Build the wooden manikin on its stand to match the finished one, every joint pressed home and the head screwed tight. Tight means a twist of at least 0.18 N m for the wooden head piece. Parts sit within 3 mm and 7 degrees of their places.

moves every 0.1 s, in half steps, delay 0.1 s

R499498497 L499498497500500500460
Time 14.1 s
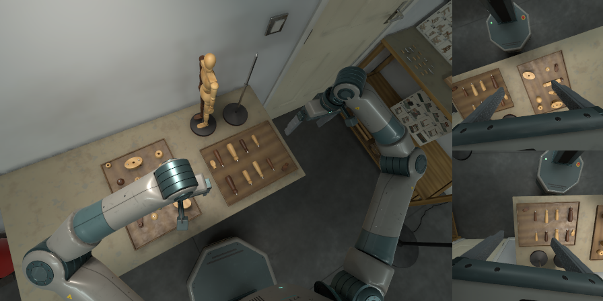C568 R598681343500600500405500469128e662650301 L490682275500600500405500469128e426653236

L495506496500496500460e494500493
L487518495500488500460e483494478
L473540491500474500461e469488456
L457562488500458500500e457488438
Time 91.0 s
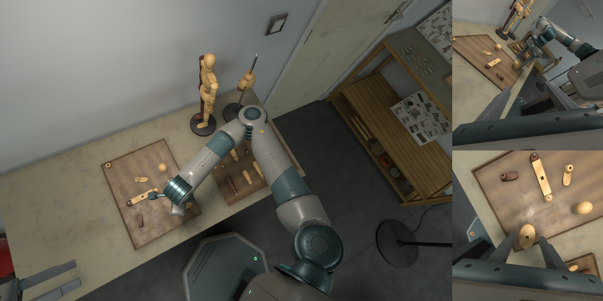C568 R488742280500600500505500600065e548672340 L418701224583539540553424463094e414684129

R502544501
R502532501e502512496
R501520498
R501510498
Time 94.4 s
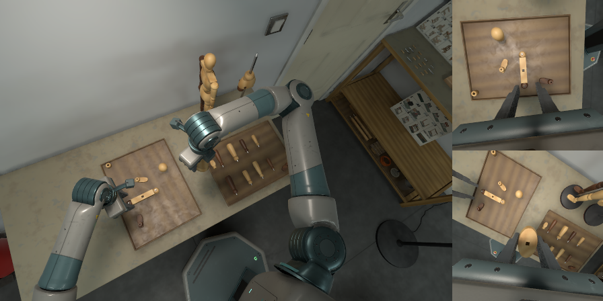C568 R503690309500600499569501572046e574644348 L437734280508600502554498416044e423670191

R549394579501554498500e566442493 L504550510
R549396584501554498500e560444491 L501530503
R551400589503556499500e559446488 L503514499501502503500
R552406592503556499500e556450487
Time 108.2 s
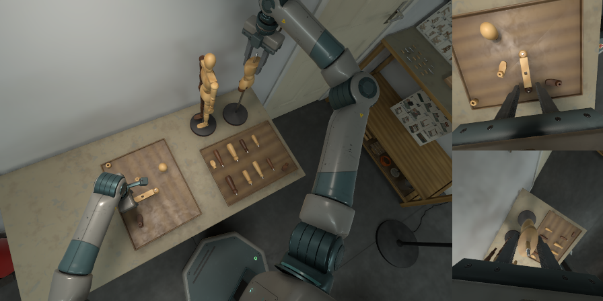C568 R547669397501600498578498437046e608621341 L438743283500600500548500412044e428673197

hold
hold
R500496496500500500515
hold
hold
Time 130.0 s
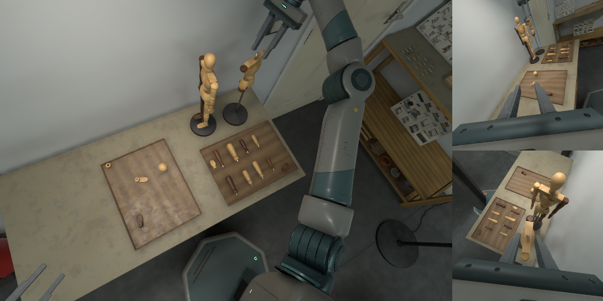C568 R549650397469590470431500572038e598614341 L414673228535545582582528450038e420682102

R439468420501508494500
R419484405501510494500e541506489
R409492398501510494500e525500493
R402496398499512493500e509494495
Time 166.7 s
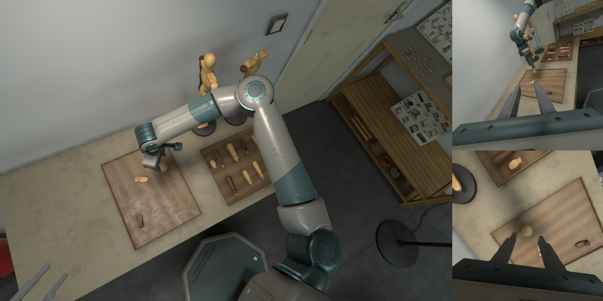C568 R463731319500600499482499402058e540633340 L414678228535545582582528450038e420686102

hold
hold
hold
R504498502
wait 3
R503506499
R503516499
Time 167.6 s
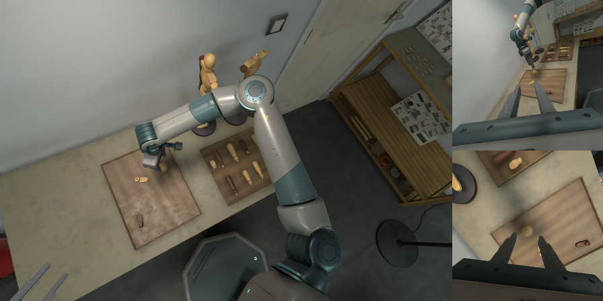C568 R463731319500600499482499402058e541633341 L414678228535545582582528450038e420686102

R503532499
R502546501
R502560501
R503566499
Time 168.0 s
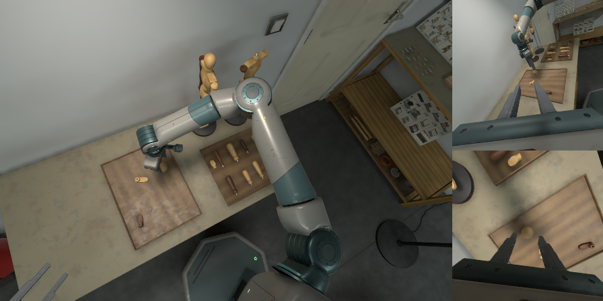C568 R463737319500600499482499402058e540636341 L414678228535545582582528450038e420686102

R503566499502500501500
R504562500e483530495
R504552500
R502540501
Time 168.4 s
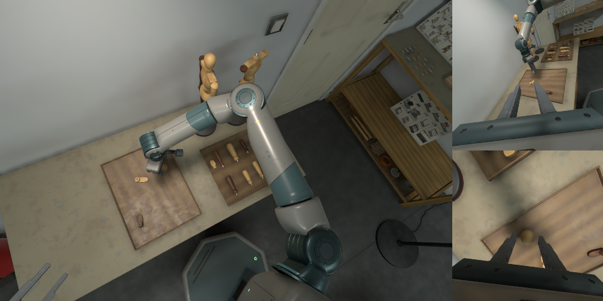C568 R464749319500600500482500402058e537642340 L414678228535545582582528450038e420686102

R501526498
R501516498
R503508499
hold
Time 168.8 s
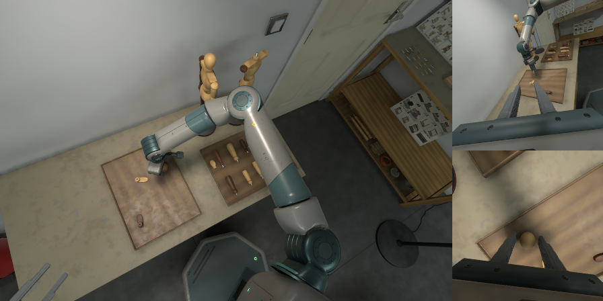C568 R464753319500600500482500402058e536645340 L414678228535545582582528450038e420687102

R503500499
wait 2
R503498499500500500460
R503498499500500500460
R503498499500500500460
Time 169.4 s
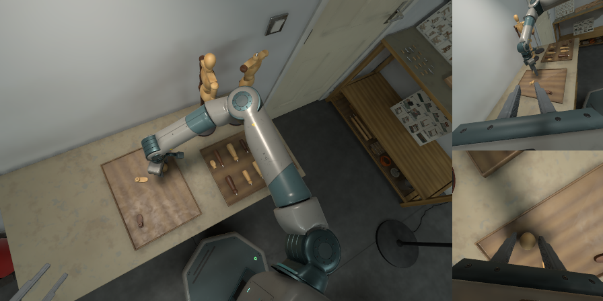C568 R464754319500600500482500402053e536645340 L414678228535545582582528450038e420687102

R503498499500500500490
R503498499500500500490
R501498498500500500490
hold
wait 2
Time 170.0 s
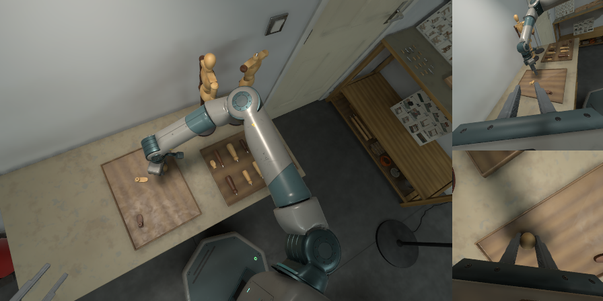C568 R464754319500600500482500402037e536645340 L414678228535545582582528450038e420687102

hold
R502496501
R502492501
R502488501
R503486499
R503486499
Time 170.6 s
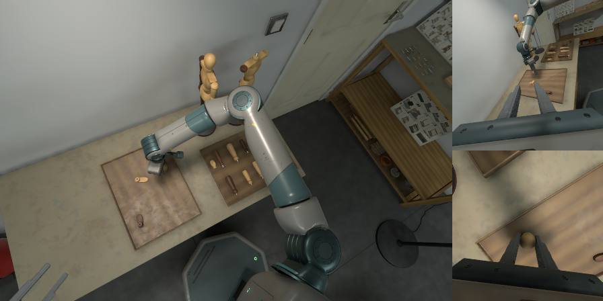C568 R464753319500600500482500402037e536645340 L414678228535545582582528450038e420687102

R502486501
R502484501
R502484501
R503486499
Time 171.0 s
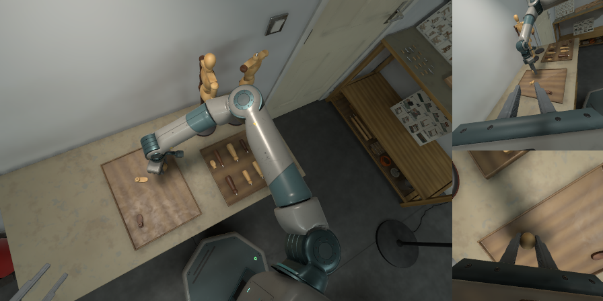C568 R464750319500600500482500402037e537644340 L414678228535545582582528450038e420687102

hold
hold
hold
hold
R504488500
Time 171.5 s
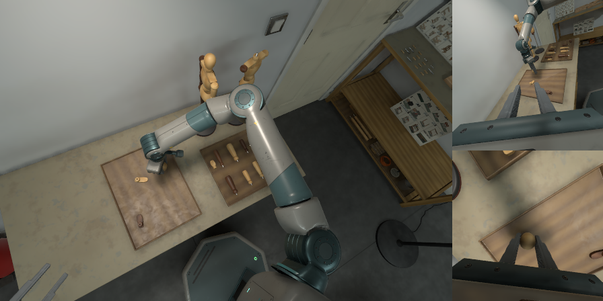C568 R464749319500600500482500402037e537643340 L414678228535545582582528450038e420687102

R504474500
R504446502
R507420503500502500500
R515394511500506500500e529444504
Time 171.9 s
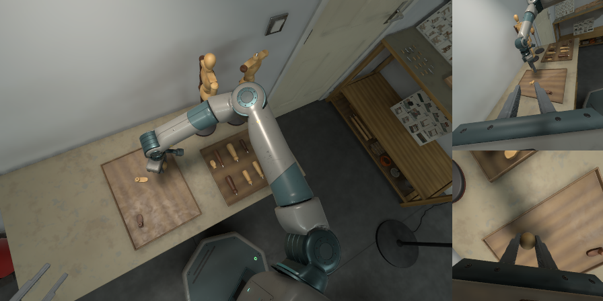C568 R464744319500600500482500402037e538641340 L414678228535545582582528450038e420687102

R524380519500510500500e543436505
R533372529500512500500
R541370537498514499500
R548370540499516497500
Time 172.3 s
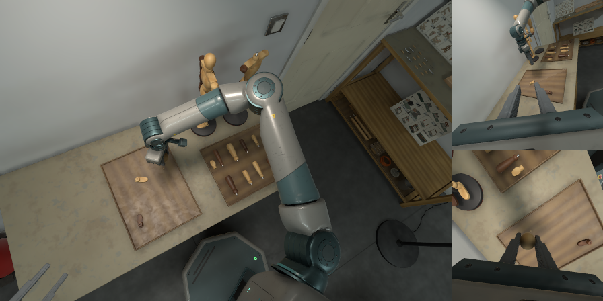C568 R468724323499600500476500403037e546631342 L414678228535545582582528450038e420687102

R553372540499518497500e565448501
R554374542501518498500e564450499
R553378544501518498500e562454498
R553380544501520498500e556458496
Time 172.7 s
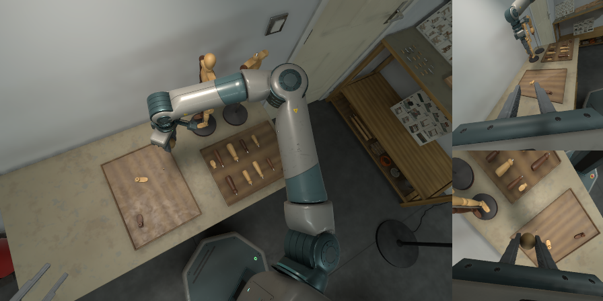C568 R476703330500600500466500406037e558622343 L414678228535545582582528450038e420687102

R553380544500520500500e553462494
R556380548500520500500e553464492
R556380552501520498500
R561384556501522498500
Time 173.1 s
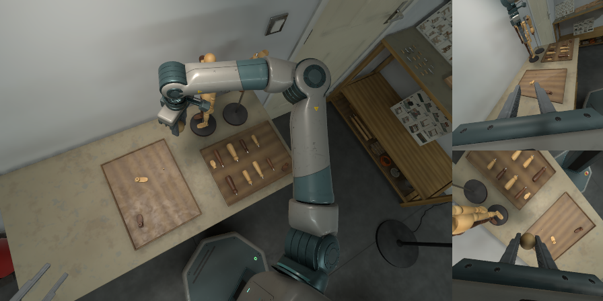C568 R484683338499600500456500410037e569616342 L414678228535545582582528450038e420687102

R563386557501524498500
R567388557500524500500
R569388558501524498500e536470487
R573392559501526498500e534470486
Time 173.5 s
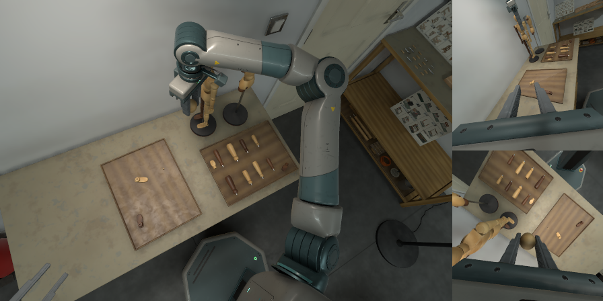C568 R495664348500600500444500417037e578611341 L414678228535545582582528450038e420687102

R574394562501528498500e528470486
R577402565501528498500e525476487
R579410569501530498500e521476487
R584418573501532498500
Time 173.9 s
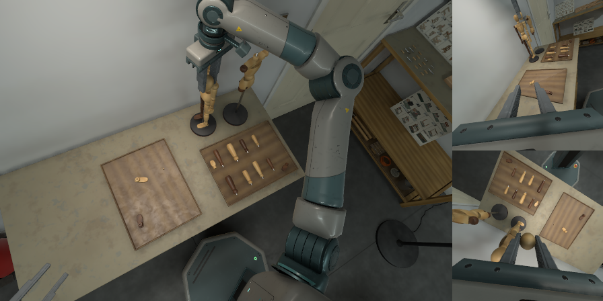C568 R507647360500600500432500427037e584607339 L414678228535545582582528450038e420687102

R589426577501534498500
R595438584503536499500
R601452589503536499500e520482489
R605470590503538499500e520482489
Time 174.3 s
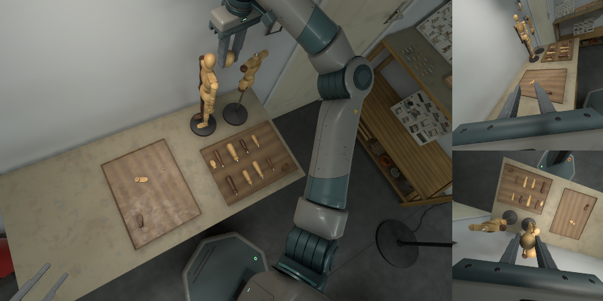C568 R521635373500600499418499442037e589604337 L414678228535545582582528450038e420687102

R605486590503538499500e519486491
R602508587503538499500e520504498
R596526582503536499500e517516505
R578544568501530498500e516526509
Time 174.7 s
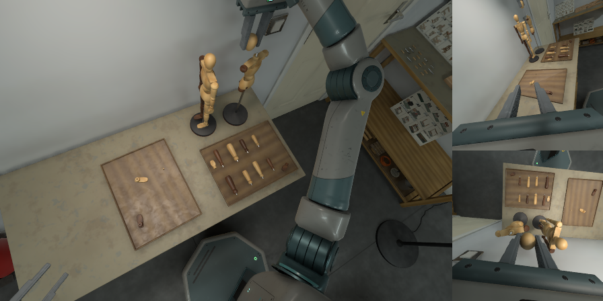C568 R538633389499600499408499461037e593603336 L414678228535545582582528450038e420687102

R558550553502522496500
R534546532
R516536513503506499500
R506520502
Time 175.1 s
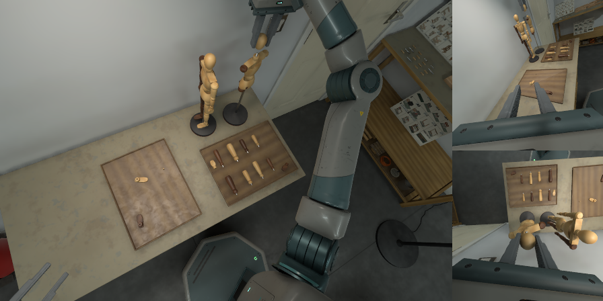C568 R547641398500600499404500472037e596607337 L414678229535545582582528450038e420687102

hold
hold
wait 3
R501498494
hold
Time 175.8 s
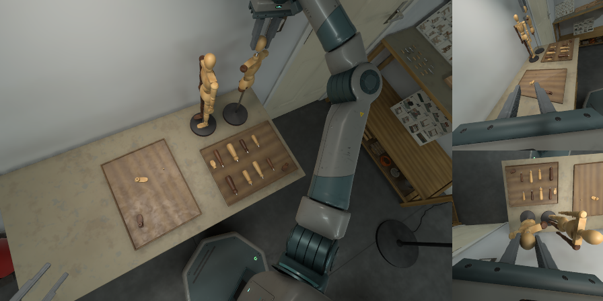C568 R548643398500600500404500473037e598609338 L414678228535545582582528450038e420687102

R501496494
hold
hold
R500502496
R502510494
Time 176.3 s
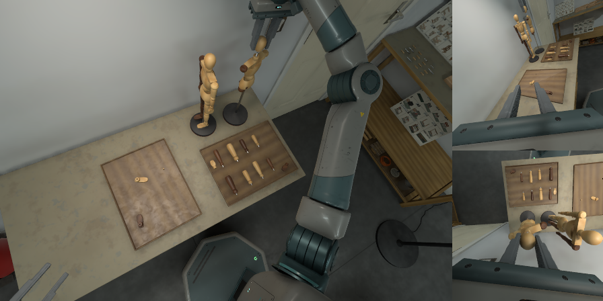C568 R547643398500600500404500473037e598609338 L414678228535545582582528450038e420687102

R502516494
R504516495
R502512494
R502510494
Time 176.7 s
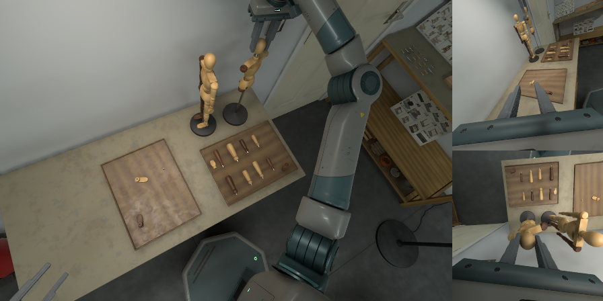C568 R548646397500600500404500473037e600611338 L414678228535545582582528450038e420687102

R502508496
R502506496
R500506496
R500506496
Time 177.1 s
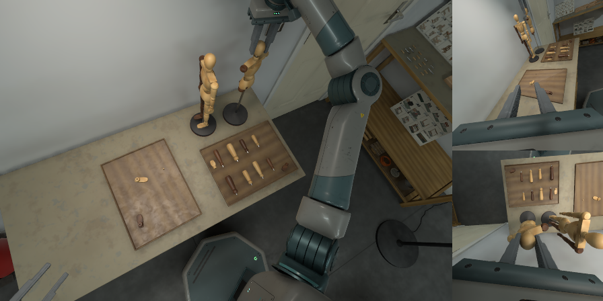C568 R548648397500600500404500473037e601612338 L414678228535545582582528450038e420687102

R502506496
R500506496
hold
R500504496
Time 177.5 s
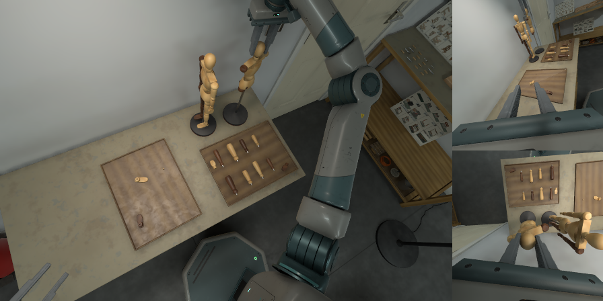C568 R548648397500600500404500473037e601613338 L414678228535545582582528450038e419687103

hold
R501502498
R502500496
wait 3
R500500496500546500500
R500500496500592500500
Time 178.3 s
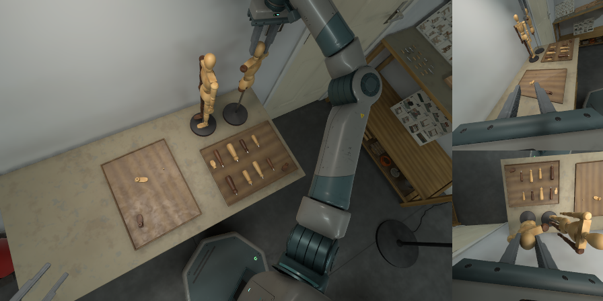C568 R548648397500600500404500473037e601613338 L414678228535545582582528450038e419687103

R500500496500628500500
R500500496500640500500e496492498
R500500496500644500500
R500500496500646500500
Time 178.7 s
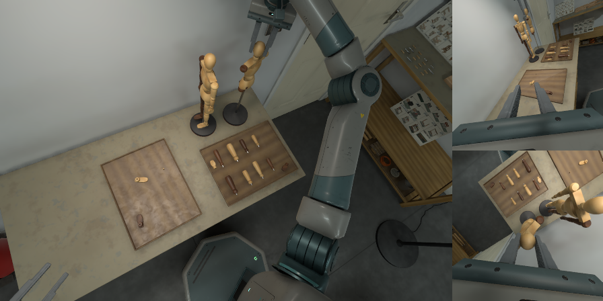C568 R548648397500600500406500533037e601613338 L414678228535545582582528450038e419687103

R500500496500646500500
R500500496500646500500e497494497
R500500496500644500500
R500500496500644500500
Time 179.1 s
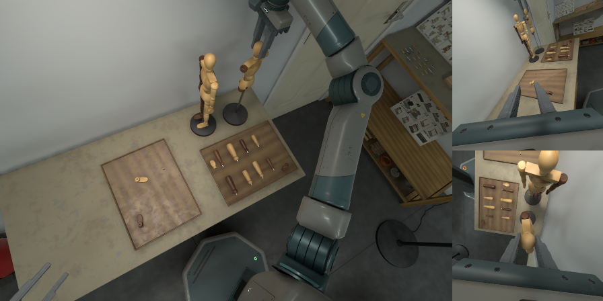C568 R548648397500600500462500592037e601612338 L414678228535545582582528450038e420687102

R502500496500644500500e497492497
R502500496500646500500
R502500496500646500500
R502500496500644500500
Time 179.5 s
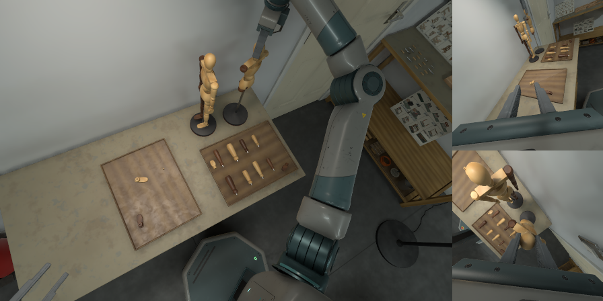C568 R548649397500600500543500590037e601610338 L414678228535545582582528450038e420687102

R502500496500644500500e497490497
R502500496500644500500
R500500496500642500500
R500500496500640500500
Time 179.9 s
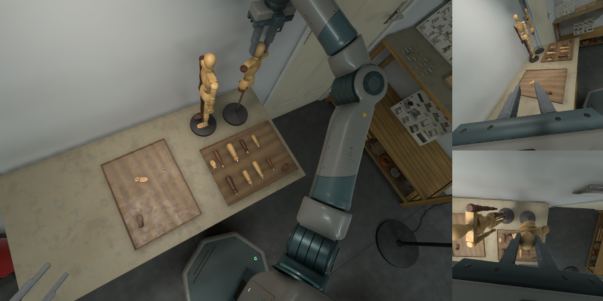C568 R548649397500600500596500528037e601609337 L414678228535545582582528450038e420687102

R500500496500638500500
R500500496500638500500
R500500496500640500500
R500500496500642500500
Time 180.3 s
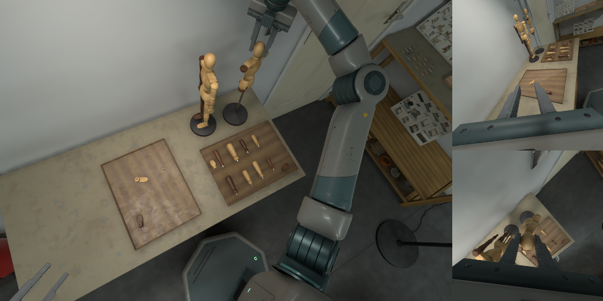C568 R548649397500600500587500450037e602609337 L414678228535545582582528450038e420687102

R500500496500644500500
R500500496500644500500
R500500496500644500500
R500500496500640500500
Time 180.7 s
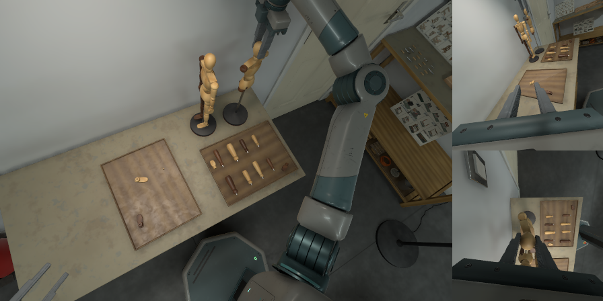C568 R548649397500600500522500402037e602609337 L414678228535545582582528450038e420687103

R500500496500606500500
R500500496500562500500
hold
hold
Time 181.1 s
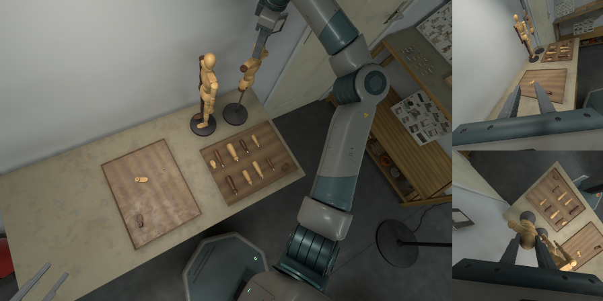C568 R548649397500600500458500409037e602608337 L414678228535545582582528450038e420687103

hold
hold
R502498496
hold
hold
hold
R502496496500500500500
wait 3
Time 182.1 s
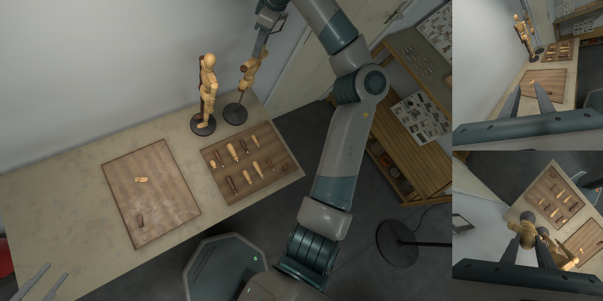C568 R548649397500600500455500411037e602608337 L414678228535545582582528450038e420687102

R500498496500454500515e491522511
R500498496500410500513
R500500496500374500500
R501500498500362500500
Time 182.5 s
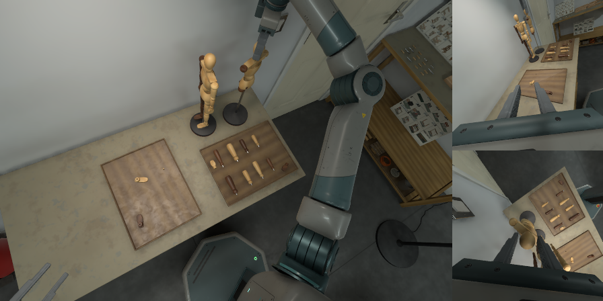C568 R547649397500600500484500401050e601611338 L414678228535545582582528450038e420687102

R501498498500358500500
R502498496500356500500
R502498496500356500500
R502498496500356500500
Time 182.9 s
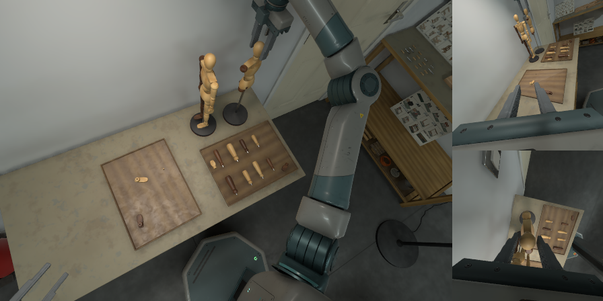C568 R547649397500600500561500421050e601613339 L414678228535545582582528450038e420687102

R502498496500356500500e495500502
R502498496500356500500
R502496494500356500500
R502496496500356500500
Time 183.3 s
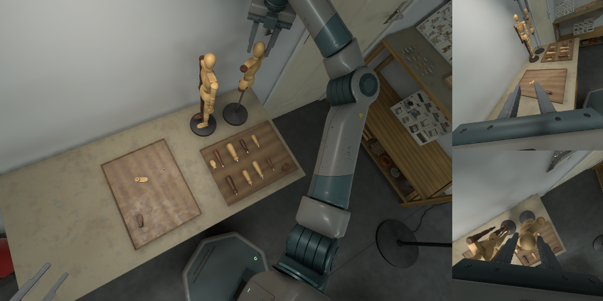C568 R547649397500600500600500493050e601614339 L414678228535545582582528450038e420686102

R502496496500356500500
R502498496500358500500e496496498
R500498496500360500500
R500496496500358500500
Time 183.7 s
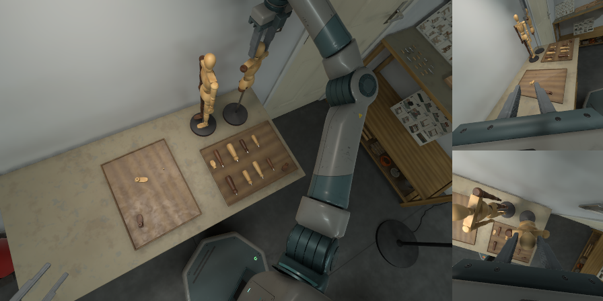C568 R548649397501600500572500569050e601615339 L414678228535545582582528450038e420687102

R502496496500358500500e496496498
R502498496500356500500
R502498496500356500500
R502498496500356500500
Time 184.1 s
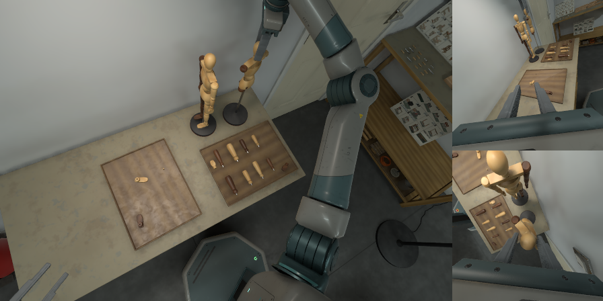C568 R548649397500600500497500600050e601614339 L414678228535545582582528450038e420687102

R502498496500356500500
R501498498498356499500e491498501
R501496498498354499500
R499496497500356500500
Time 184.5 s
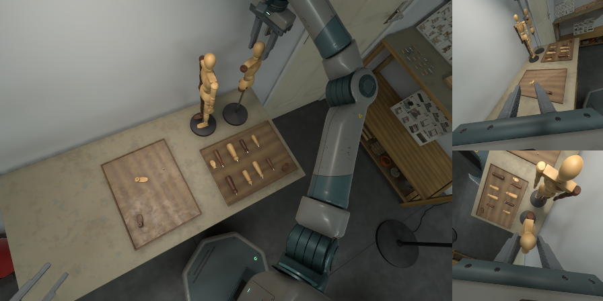C568 R548649397500600500424500565050e601616340 L414678228535545582582528450038e420687102

R502496496500356500500
R502498496500356500500e493498501
R502498496500356500500
R502498496500380500500
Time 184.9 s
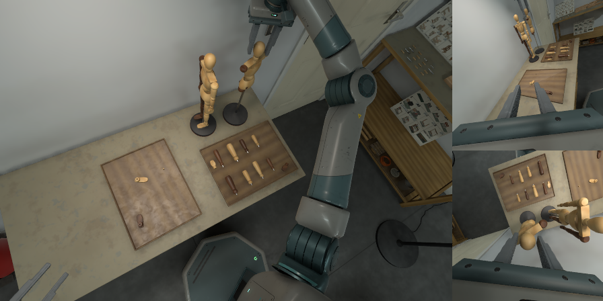C568 R548649397500600500401500486050e601616340 L414678228535545582582528450038e420687102

R502496496500424500500
hold
hold
hold
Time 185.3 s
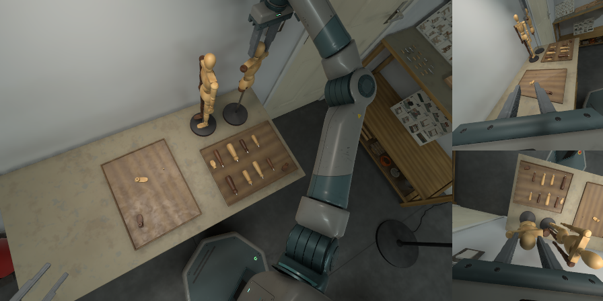C568 R548649397500600500416500446050e601616340 L414678228535545582582528450038e420687102

hold
R499498497500546500484
R499498497500592500500
R500498496501626498500e494492498
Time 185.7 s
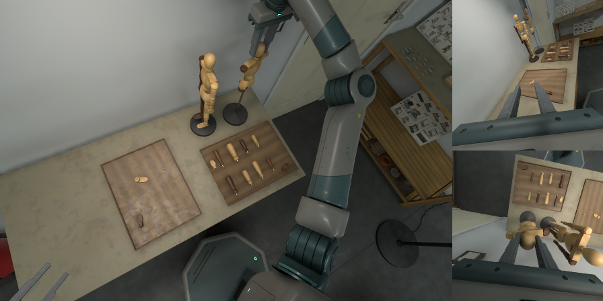C568 R548649397500600500410500456037e601616340 L414678228535545582582528450038e420687102

R500498496503636499500
R500498496503640499500
R500498496500640500496
R502498496500642500500e494492499
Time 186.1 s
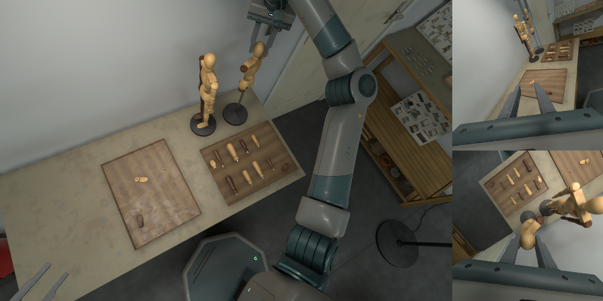C568 R548649397501600500406501533037e601615340 L414678228535545582582528450038e420687102

R502496496500642500500
R502496496502642501500
R502498496502640501500
R502498496500640500500e497494497
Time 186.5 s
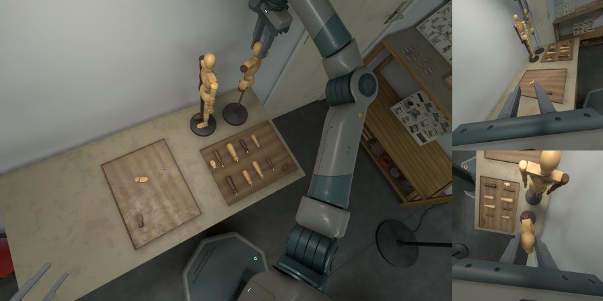C568 R548649397501600500460501592037e600615339 L414678228535545582582528450038e420687102

R502498496500640500500
R502498496501642498500
R500498496501642498500
R500496496501640498500
